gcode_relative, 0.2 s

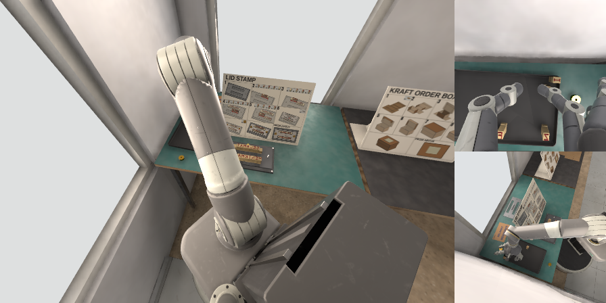R 686 -227 83, 29 21 -93, 57 -82 -1, 28, tips 0 -27 176, 30 125 157, 0 25 178, -30 125 157. Base. Head -42 54. Camera -6 108 678, 43 -40 -81, -67 -74 0

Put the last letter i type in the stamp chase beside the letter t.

G91 G1 X32.9 Y-25.7 Z-2.0 A1.1 B-1.2 C-0.2 S27.8
